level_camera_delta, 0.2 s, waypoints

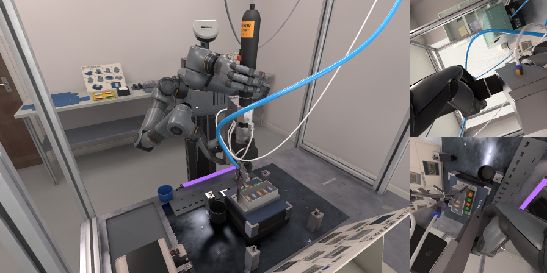R 86 424 684, 99 6 12, -6 100 -3, 61, tips 17 14 123, 28 92 124, 6 92 125, -14 43 56. L 138 150 569, 94 27 -19, 17 10 98, 5, tips 18 -29 122, 24 -54 125, 6 -47 121, -13 -48 120. Base. Camera 692, -1 47 88, 100 3 0

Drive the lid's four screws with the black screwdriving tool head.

R500490504499500500486t503526495i498480500m500479497r500500501 L498490504499500501495t502474491i498519492m500500500r500504498 B500500500
